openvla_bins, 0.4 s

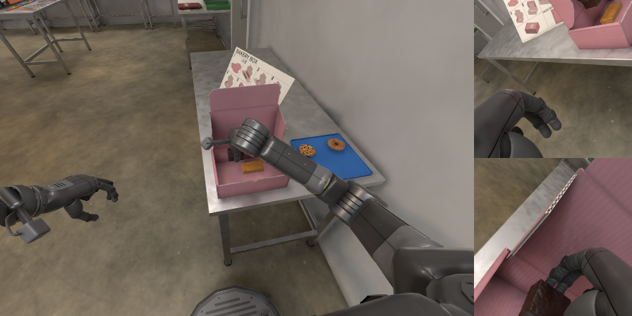R -5 -18 656, -2 57 82, -16 -81 56, 40, tips 15 19 124, 24 74 125, 6 74 125, -11 43 56, -22 41 51. L -346 125 490, 3 61 79, -39 73 -56, 41, tips 15 -19 125, 24 -75 125, 6 -75 126, -10 -40 66, -21 -40 59. Base. Head -12 46. Camera 1401, 1 -67 -74

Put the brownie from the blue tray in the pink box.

110 131 139 128 125 124 68 128 128 128 128 128 128 128 128 128 128 128 128 128 128 128 128 128 128 128 128 128 110 128 128 128 128 128 128 128 128 128 128 128 128 128 128 128 128 128 128 128 128
